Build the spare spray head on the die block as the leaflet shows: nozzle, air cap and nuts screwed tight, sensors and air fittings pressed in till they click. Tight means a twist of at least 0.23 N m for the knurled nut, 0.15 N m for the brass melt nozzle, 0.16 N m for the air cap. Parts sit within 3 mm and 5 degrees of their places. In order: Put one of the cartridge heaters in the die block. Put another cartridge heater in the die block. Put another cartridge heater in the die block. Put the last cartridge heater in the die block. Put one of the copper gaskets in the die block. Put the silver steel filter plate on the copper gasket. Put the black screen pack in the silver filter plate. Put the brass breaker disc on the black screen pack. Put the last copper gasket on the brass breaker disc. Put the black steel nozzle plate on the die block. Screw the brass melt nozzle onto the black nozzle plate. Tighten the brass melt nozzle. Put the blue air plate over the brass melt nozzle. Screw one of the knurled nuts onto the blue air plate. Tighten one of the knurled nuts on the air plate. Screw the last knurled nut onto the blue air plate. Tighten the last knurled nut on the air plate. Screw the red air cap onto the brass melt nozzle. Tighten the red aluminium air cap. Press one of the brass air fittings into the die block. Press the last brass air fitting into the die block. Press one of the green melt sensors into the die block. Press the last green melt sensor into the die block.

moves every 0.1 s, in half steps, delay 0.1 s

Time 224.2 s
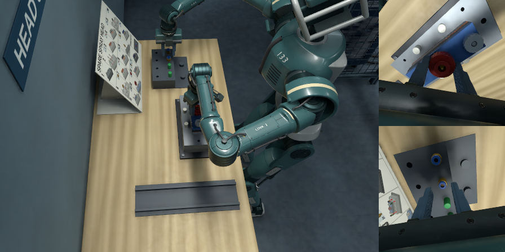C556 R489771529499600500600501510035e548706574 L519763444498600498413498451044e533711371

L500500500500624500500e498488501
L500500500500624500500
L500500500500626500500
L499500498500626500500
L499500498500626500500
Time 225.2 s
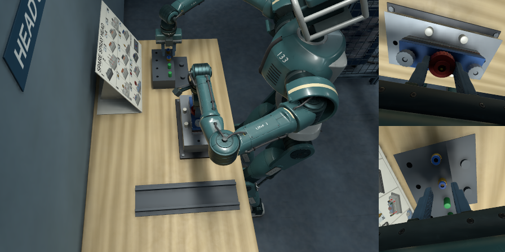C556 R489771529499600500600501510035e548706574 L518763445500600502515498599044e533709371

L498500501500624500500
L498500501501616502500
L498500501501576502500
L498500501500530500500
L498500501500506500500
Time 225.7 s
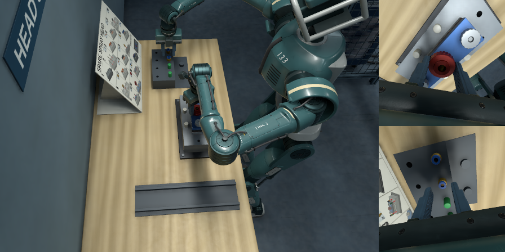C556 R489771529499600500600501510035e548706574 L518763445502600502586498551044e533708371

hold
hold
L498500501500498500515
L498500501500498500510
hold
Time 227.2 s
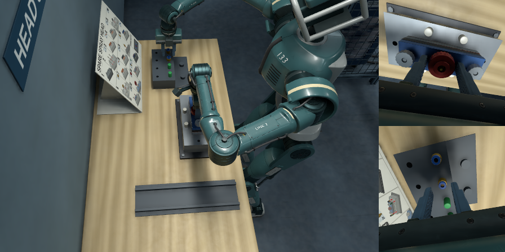C556 R489771529499600500600501510035e548706574 L518763445499600502470498595054e533708371

L500500500500376500500
L500500500500376500500
L500500500500376500500
L500500500499376498500e498500504
L500500500499374498500
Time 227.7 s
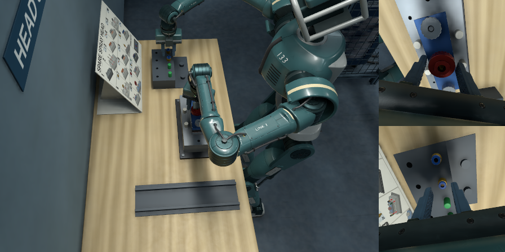C556 R489771529499600500600501510035e548706574 L518763444497600500401498515054e533710371

L500500500500376500500
L500500500500376500500
L499498498500376500500e500502503
L500498500500376500500
L500500500500376500500
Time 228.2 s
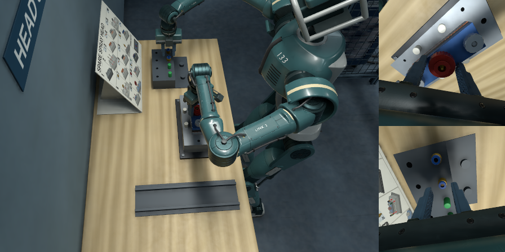C556 R489771529499600500600501510035e548706574 L519763444500600498443498418054e533711371

L500502500500376500500
L500502500500376500500e500500500
L500500500500376500500
L500498500500382500486
L500500500500424500500
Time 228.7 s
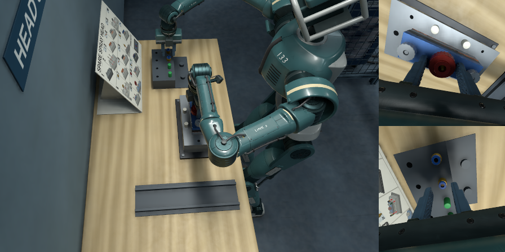C556 R489771529499600500600501510035e548706574 L519763445502600498549498413054e533712371

hold
hold
L500500500500508500500
L500502500500550500500
L500502500500596500500
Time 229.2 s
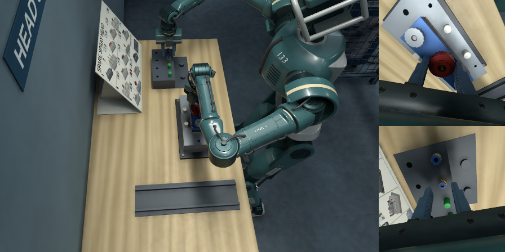C556 R489771529499600500600501510035e548706574 L519763445502600499563497423045e533713371

L500502500500620500500
L500502500500624500500e500492497
L500502500500624500500
L500502500500624500500
L500502500500624500500
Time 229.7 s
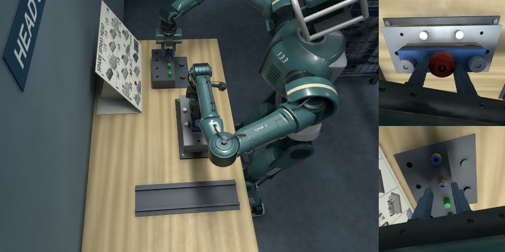C556 R489771529499600500600501510035e548706574 L519763444500600497463498407045e533711371

L498502501500624500500e498490501
L498502501500626500500
L498502501500624500500
L498502501500626500500
L498502501500626500500
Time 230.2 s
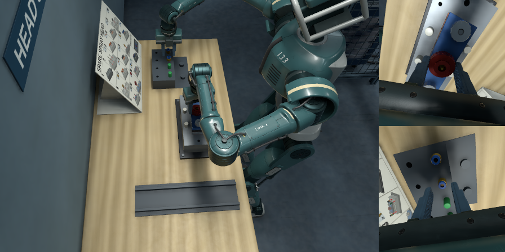C556 R490771529499600500600501510035e548706574 L518763444498600499400498493045e533710371

L498502501500624500500e500492497
L498502501500624500500
L498502501500624500500
L498502501500624500500
L500502500500626500500
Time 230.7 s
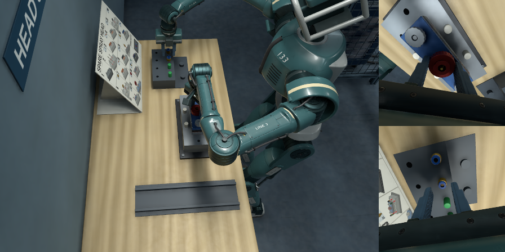C556 R490771529499600500600501510035e548706574 L518763445498600502450498586045e533709371

L500502500500626500500e500492497
L500502500500624500500
L500502500500624500500
L500502500500624500500
L500502500500618500500
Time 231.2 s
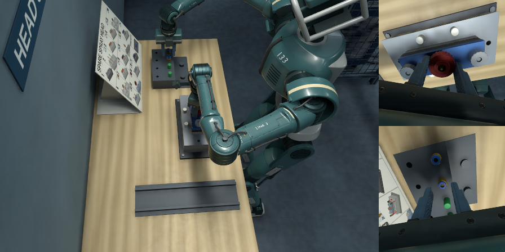C556 R489771529499600500600501510035e548706574 L518763445500600503556498583045e533708371

L500502500500574500500
L500502500500530500500
hold
hold
L500502500500500500514
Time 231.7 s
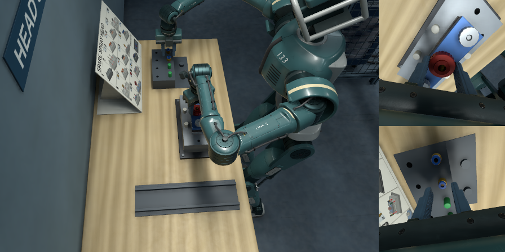C556 R489771529499600500600501510035e548706574 L518763445502600502586498550045e533708371

L500502500500500500509
hold
hold
R500502500 L500500500500490500500e500494500
R500516500 L500500500500450500500e500494500
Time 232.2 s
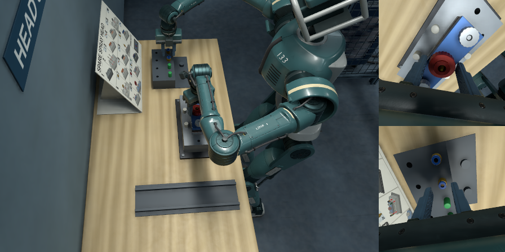C556 R489771529499600500600501510035e548706574 L519764445502600502586498551054e533708371

R501532502 L498498501500404500500
R503538500 L498500501500380500500
R500532500500500500465 L500500500500376500500
R500518500 L502500499500376500500e500500500
R500506500 L500500500500376500500
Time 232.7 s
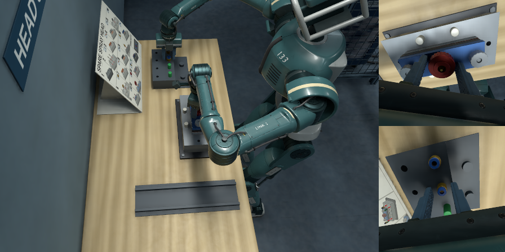C556 R490778529499600500600500510025e548709573 L518764445499600503514498599054e533709371

L500500500500376500500
L500500500500376500500
L500500500500376500500e500500500
L500500500500376500500
L500500500500376500500
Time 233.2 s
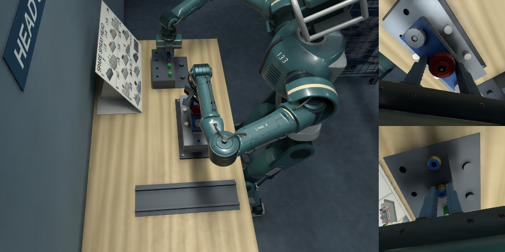C556 R490778529499600500600501510017e548709573 L518764444497600501417497556054e533709371

L500500500500376500500
L500500500500376500500e500504500
L500500500500376500500
L498500501500376500500
L500500500502376499500e500502503
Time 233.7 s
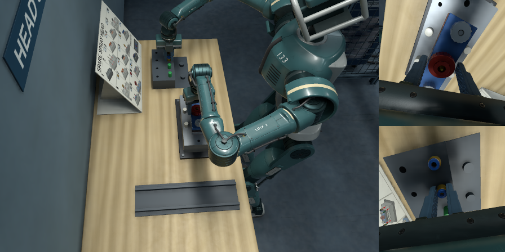C556 R490778529499600500600501510017e548709573 L519763444498600498413497451054e533711371

L500500500502376499500
L500500500500376500500
L500500500500374500500
L500500500500376500500e500504500
L500500500500376500500
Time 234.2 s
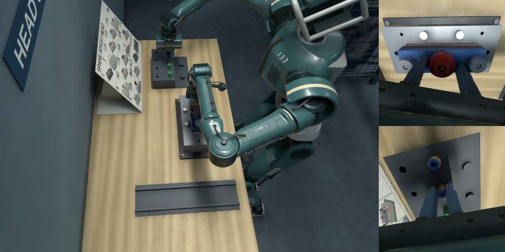C556 R490778529499600500600501510017e548709573 L519763445501600498507498400054e533712371

L500500500500384500486
L500500500500426500500
L500500500500470500500
hold
L500500500500508500500
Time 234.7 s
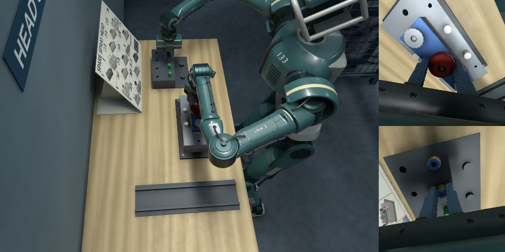C556 R490778529499600500600501510017e548709573 L519763445502600499568497426045e533713371

L500500500500548500500
L500500500500588500500e500492497
L500500500500612500500
L500500500500616500500
L500500500500616500500e498488501
